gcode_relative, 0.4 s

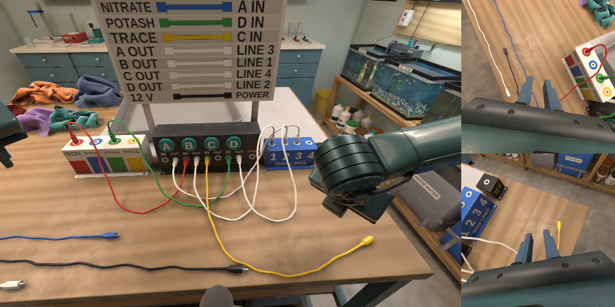R 361 -255 969, 35 -49 -80, -80 -60 2, 22. L 397 390 1065, 31 45 -84, 81 -59 -2, 22. Base. Camera 115 -5 1299, 78 -4 -62, -6 -100 0

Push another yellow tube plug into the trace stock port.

T1 G91 G1 X-25.4 Y-50.7 Z-40.5 A-1.2 B-2.4 C-9.7 S22.1
